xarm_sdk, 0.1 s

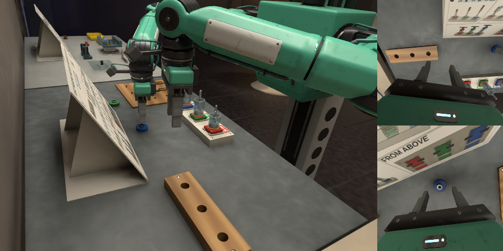R 623 -104 53, 0 0 -100, -26 -97 0, 61. L 646 179 185, 0 0 -100, -26 -96 0, 49. Base. Camera 888 658 453, -45 -76 -48, -88 47 7
right.set_servo_cartesian([623.1, -103.6, 52.6, 179.9, 0.0, -15.1])
right.set_gripper_position(470)
left.set_servo_cartesian([645.9, 178.8, 184.7, -180.0, -0.1, -15.3])
left.set_gripper_position(378)
base.move(0.0, 0.0, 0.0)

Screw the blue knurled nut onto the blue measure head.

right.set_servo_cartesian([623.6, -102.5, 45.6, 179.9, 0.0, -15.1])
left.set_servo_cartesian([645.8, 178.9, 184.6, -180.0, -0.1, -15.3])
